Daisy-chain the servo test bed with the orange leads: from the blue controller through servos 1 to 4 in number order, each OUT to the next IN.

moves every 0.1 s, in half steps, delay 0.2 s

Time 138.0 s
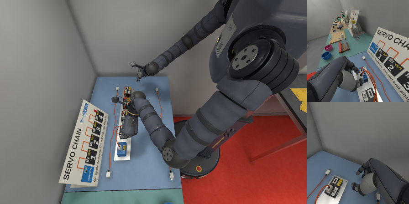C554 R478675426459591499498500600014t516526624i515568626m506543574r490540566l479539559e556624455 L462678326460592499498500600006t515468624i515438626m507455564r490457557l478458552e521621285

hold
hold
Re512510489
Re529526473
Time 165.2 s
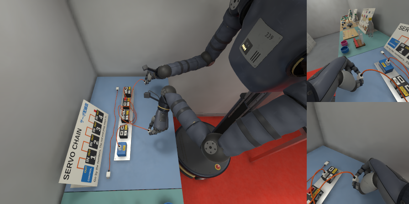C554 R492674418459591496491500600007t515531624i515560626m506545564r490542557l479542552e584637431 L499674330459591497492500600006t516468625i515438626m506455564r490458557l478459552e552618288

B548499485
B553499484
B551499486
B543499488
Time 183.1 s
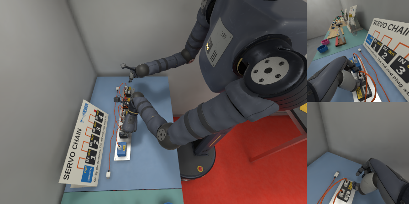C554 R464676425459591500497499600010t515529624i515564626m507544574r490540566l478539559e556636436 L460693336458591498497501600003t516466624i519442626m506454562r489456555l478458551e517622300

L499516502
L500506502i506530485
L500500502
hold
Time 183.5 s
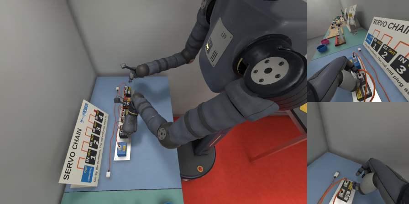C554 R464676425459591500497499600010t515529624i515564626m507544574r490540566l478539559e556636436 L459694336458591498498501600003t516466624i516441626m506454562r489456555l478458551e517622301

hold
hold
hold
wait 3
R492498500503494495500t500496500i500504500 Lt502478492i504523491
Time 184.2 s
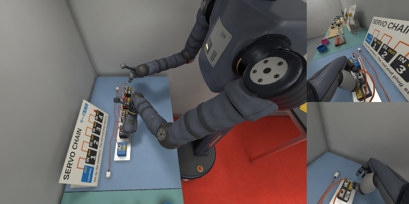C554 R464676425459591500497499600010t515529624i515564626m507544574r490540566l478539559e556636437 L459694336459591498498501600005t516467624i516440626m506454562r489456555l478458551e517622300

R482496500508484492500t500495500i500505500 Lt500493498i501507498
R476496502514478489500 L500500502t500501500i500499500
R471494500515474486500 Lt500502500i499498500
R469494501517472484500 L500498500t500504500i500498500
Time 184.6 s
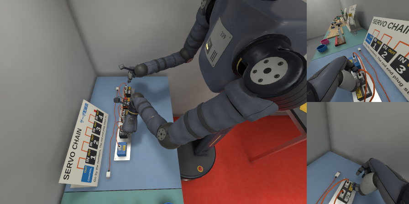C554 R461676425464593501487494599016t515525624i515569626m507544574r490540566l478539559e552635438 L459694336459591498498501600007t516468624i516438626m506454562r489456555l478458551e517622300

R471494500517472484500 L500496500t500504500i500496499m500500501r500500501
R471494499515472484500 L502492500t499505500i499495499m500500502l500500503
R469492501515470484500 L504488501t499503500i499496499m500501505r500502503l501502505
R471494500517470486500 L508482500m500502508r500502505l501502506
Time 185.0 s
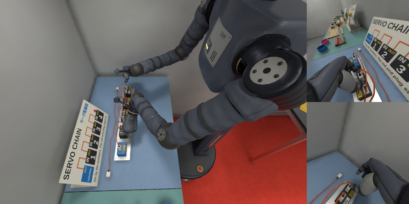C554 R455675425475597507465484592017t515525624i515569626m507544574r490540566l478539559e545633441 L460693336459591498498501600013t516472624i516434626m506454563r489457556l478458551e517622300

R471494499517472486500e467484516 L512476499m500501505r501504506l501501503
R471494499517472484500 L516468500i500501500m500501506r500501506l500500502e510508483
R469494499515472484500 L516458498500502498500m500500505r500501505l500500502e510506481
R471494499515472486500 L513452493495508495500m500501504
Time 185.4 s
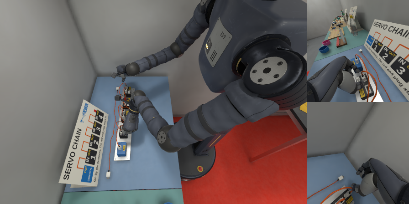C554 R449674425484598514446479581017t515524624i515569626m507544574r490540566l478539559e539630443 L462689336459591498498501600015t515474624i515432625m507456569r490460562l478460557e517622298

R471494500515472486500 L504452489492516492500m500500502
R473498500515470484500 L496466484489522486500
R473498498517470484500 L491480479486526485500l501501501
R477508497517472486500 L489488478486528485500
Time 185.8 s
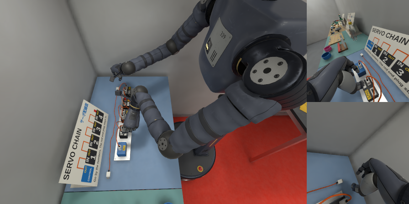C554 R443672426491597523427478565017t515524624i515569626m507544574r490540566l478539559e533627445 L464678335463593498507505600014t515474624i515432625m507457574r490460566l478460558e517621292

R481520498515472486500 L486490475486530485500
R487532499515472484500 L485490471484530483500e479472470
R493542497517472484500 L485492469484528483500
R495546497515472486500 L482494465486528485500
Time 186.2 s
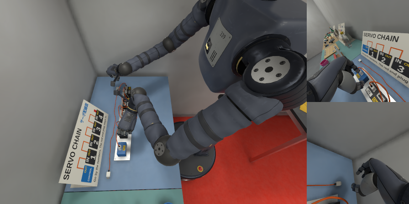C554 R438675426496594534412481544017t515524624i515569626m507544574r490540566l478539559e528624446 L462676329474596495530513595014t515474624i515432625m507457574r490460566l479461559e514617286

R496548499515470486500 L481496463488528484500
R495548497515470486500 L483496463486528483500
R495548497515472486500 L483496463486528483500
R495548497517472484500 L483496463486528485500
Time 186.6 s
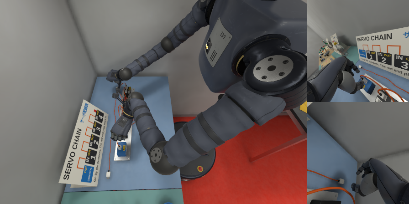C554 R437687426498588547402489518017t515524624i515569626m507544574r490540566l478539559e525623444 L458674320486598487554519582014t515474624i515432625m507457574r490460566l479461559e510610277

R496546499515472484500e483494490 L481496463486528485500e489468470
R498534499512478489500e486494493 L481496463486530485500
R498522500507486494500 L483494463486530485500
R500510500 L483496463486528485500
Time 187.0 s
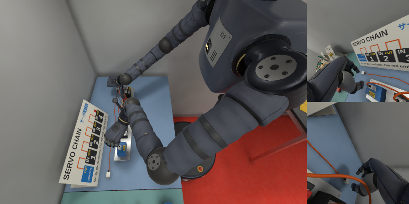C554 R436696426498583556400498499017t515524624i515569626m507544574r490540566l478539559e522623442 L454674313493598480571519568014t515474624i515432625m507457574r490460566l479461559e509605272

R500502500500498500500 L484496465486528485500
L484496465486528483500
L483498463486528483500
L483502463486528485500
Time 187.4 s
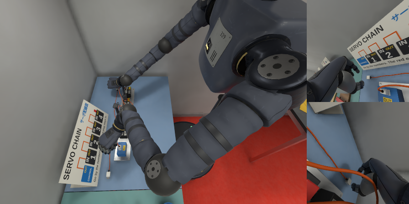C554 R436698426497582557400500494017t515524624i515569626m507544574r490540566l478539559e521622441 L451673304500595470586516548014t515474624i515432625m507457574r490460566l479461559e508599266

L484512465486528485500
L486540468486528485500e498494499
L487568472489526486500e497510513
L489588480489522488500e500526527
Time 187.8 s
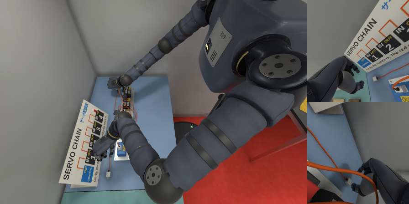C554 R436698426497582557400500495017t515524624i515569626m507544574r490540566l478539559e521622441 L447677295504590457597507524014t515474624i515432625m507457574r490460566l479461559e507594262

L492594485491518490500e502536536
L495574489494514493500e503532532
L498548492497510497500e503522522
L501524498
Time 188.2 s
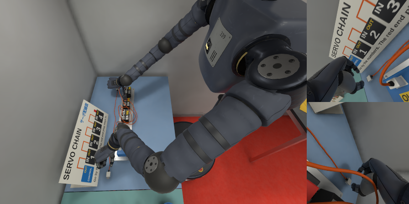C554 R436698426497582557400500495017t515524624i515569626m507544574r490540566l478539559e521622441 L445695291505587450599500510014t515474624i515432625m507457574r490460566l479461559e507601269

hold
L500500500
hold
hold
hold
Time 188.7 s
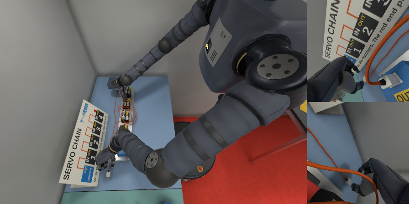C554 R436698426497582557400500495017t515524624i515569626m507544574r490540566l478539559e521622441 L445698290504587450600500508014t515474624i515432625m507457574r490460566l479461559e508602270

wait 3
R501508506 L501508494498500500500t500502500i500498500
R503518514 L499518488498502500500
R502526518 L498524484
R502528516500498500500 L498526484
R501530512 L500528490
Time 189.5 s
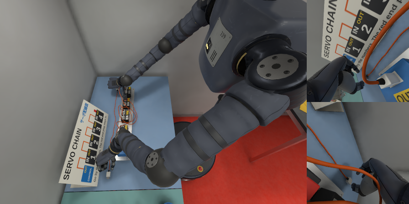C554 R436701428497582557400500495017t515524624i515569626m507544574r490540566l478539559e522622441 L445701288504586449600500507017t515476624i515431625m507457574r490460566l479461559e508604271

R500530508 L501528494
R501522504500500500500 L500520498
R500514502 L500514498
R500506500 L500506500
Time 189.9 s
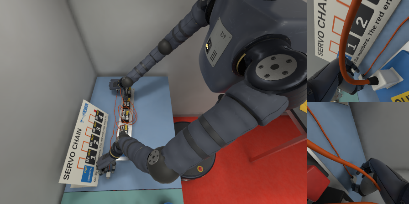C554 R436707430496582557400500494017t515524624i515569626m507544574r490540566l478539559e521623438 L445707286504586449600500507017t515476624i515431625m507457574r490460566l479461559e510607274

hold
hold
hold
Rt500505500i500494500 Lt500495500i500505500
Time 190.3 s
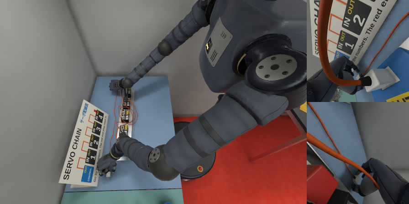C554 R436708430496582557400500494017t515524624i515569626m507544574r490540566l478539559e521623437 L445708286504586449600500507017t515476624i515430625m507457574r490460566l479461559e510608275

hold
Rt500505500i500493500
Rt500505500i501492499 Lt501496500i501506500
R502502501i501492499 Lt501496500
Rt500504500i501492499 Li501506500
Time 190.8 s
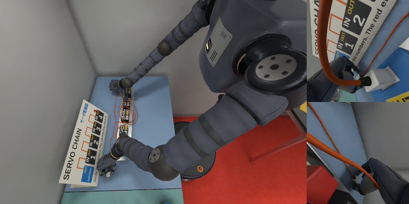C554 R436708430496582557400500494011t515529624i515565626m507544574r490540566l478539559e521623437 L445708286504586450600500507012t514472624i515433625m507457574r490460566l479461559e510608275

Rt501503499i501496499 Lt500496500i501507500
Rt501509497i501490497m500500498r500500498l501501499 Lt500499500i501507499
Rt502515495i503485494m500500497r500500497l501500497 L502502500t500496499i501507498
Rt502516495i503484494 Lt501489497i502512496m500500497r500500497l500500498
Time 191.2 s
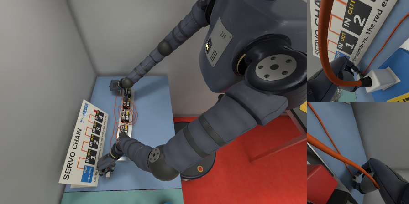C554 R436708430496582557400500494007t515530625i515561626m507544574r490540566l478539559e521623437 L444708286503586449600500507007t515469625i515437627m507457574r490460566l479461559e510608275

Ri503483494m500500497r500500497l501500497 Lt502483494i503515494l501500497
Rm500500497r500500497l501500497 Lm500500497
Rm500500497 Lt502483495i503516495m500500497r500500497l501499497
Rm500500497r500500497l500500498 Li502517494m500500497
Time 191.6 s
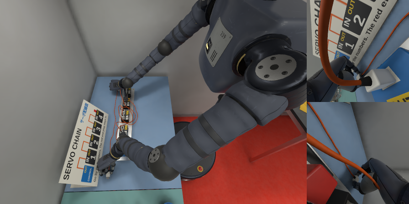C554 R436708430496582557400500494006t515532624i516560625m507544571r490540563l479539556e521623437 L445708286503586449600500507005t515468624i515439626m507457572r490460564l479461558e510608275

Lt501485495m500500497r500500497l500500498
Rm500500497r500501497l500501498 Lm500500497r500500497l500500498
Lt502486496i503515495m500500497l500500498
R502488500500502500500t502516495m500500497 L500488502t502484495i503517494m500500497r500499497l500499498
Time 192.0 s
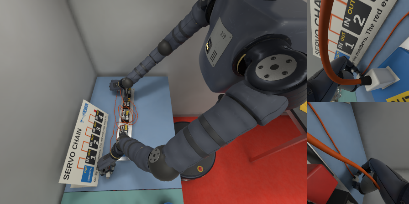C554 R436708430496582557400500494006t515531624i516560626m507544567r490540559l479539554e521623437 L445708286504586449600500507005t515467624i515439626m507457568r490460561l479460555e510608275

R502462500497506503500m500500497r499501498l500501499 L501462504502498501500m500500497l500499498
R500444502491512506500t501511497i502489497 L500432508506490507500t501489497i501512496e492462459
R505446503488522511500t501510497i501491497m500501498 L506412515511480512500t501490497i501510497m500499498r500499499l500499499e492458455
R505450503485528514500t501511497i501489496r500502499l500501499 L507406521513474513500t502489497i502512497l500499499e497462460
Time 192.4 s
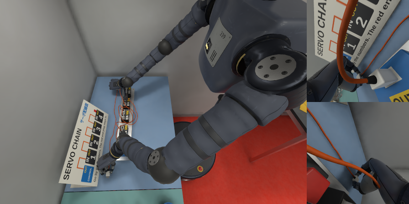C554 R436702430497583556400498497006t515531624i516560626m507544564r490541557l479541552e523623442 L445702287503587451600501509005t515467624i516439626m507456564r490460557l478459552e509603269

R505452503483530516500t502513496i502487495 L507410523513472513500t501487496i502514496r500499499e499472469
R505454503483530516500t501511497i502488496 L509424529514470515500t502485496i503515495r500499499e500482484
R505456503483530516500t501513496i502487496 L512442532514470515500t502484495i503517494r500498499e499494496
R503454505483530514500t501511497i502489497 L513458538514470515500e497504507
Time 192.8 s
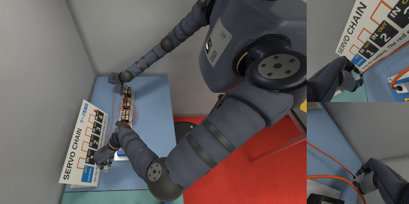C554 R437693430498588547402489516007t515531624i516560625m507545562r490542556l478542551e526623446 L446685291502591459596509526006t515468624i515439626m507456563r490459557l478458551e509597263

R505456505483528514500t501510497i501490497 L516476543514470515500e496514517
R507456503483528516500t501507499i501492498m500500501 L517490545514472515500i502516494
R509462504485530516500l500500501e509502504 L517496547514472515500t502486495i502514495
R511468504485530514500t501509498i502490497 L517494547514470515500t501491497i501509497
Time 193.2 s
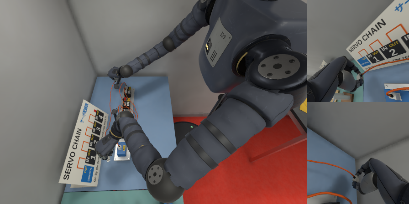C554 R438683431496594535410482539007t515531624i516561626m507545562r490543556l478542551e528624448 L449675300499595470586516548005t515468624i516439626m507456563r490457556l478458551e508598263

R515476505483530514500t501508498i501492498 L517496547514470515500t501492498i501507498
R522486505483530514500r500500501 L517496547514472515500m500500501r499500501l501500501
R524492505483530516500m500500501 L519496547514472515500t501492498i501508498
R524494505483530516500 L519496547514472515500
